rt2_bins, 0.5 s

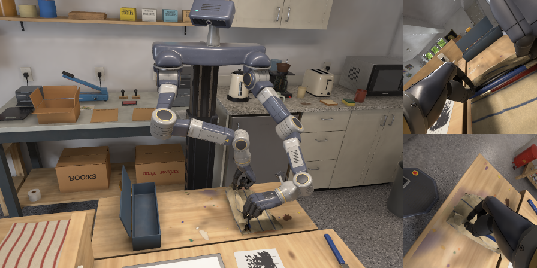R 416 43 53, 0 -43 -90, 1 90 -43, 0, tips 14 39 123, 17 53 124, 6 45 63, -10 43 56, -22 42 51. L 585 28 49, -1 -43 -90, 1 90 -43, 0, tips 15 -39 123, 17 -53 124, 7 -45 63, -10 -43 56, -22 -42 51. Base. Camera 1336 -342 777, -87 21 -44, 21 98 5

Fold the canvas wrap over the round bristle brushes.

0 128 130 126 127 129 128 255 128 128 128 128 128 128 128 128 128 128 128 128 128 128 128 128 130 127 126 128 128 255 128 128 128 128 128 128 128 128 128 128 128 128 128 128 128 128 128 128
